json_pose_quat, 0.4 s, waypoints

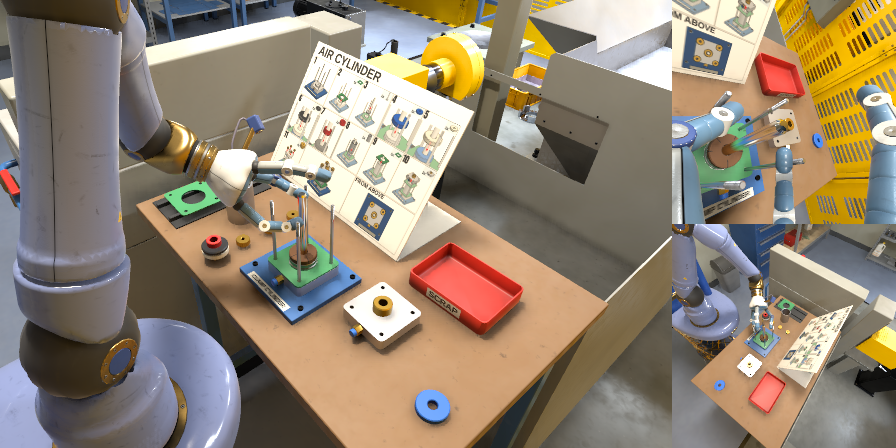R 422 53 169, 57 -70 -44, -65 -71 27, 89, tips 0 -51 147, 71 41 147, -22 13 147. Base. Camera 1 -407 646, 57 52 -64, 69 -72 3
{"arm": {"position": [0.422, 0.053, 0.169], "rotation": [0.298, 0.813, -0.240, 0.439], "gripper": 0.089, "thumb": [0.000, -0.051, 0.147], "index": [0.071, 0.041, 0.147], "middle": [-0.022, 0.013, 0.147]}, "base": [0.000, 0.000, 0.000]}

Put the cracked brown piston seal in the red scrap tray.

{"arm": {"position": [0.422, 0.052, 0.073], "middle": [-0.021, 0.013, 0.147]}}
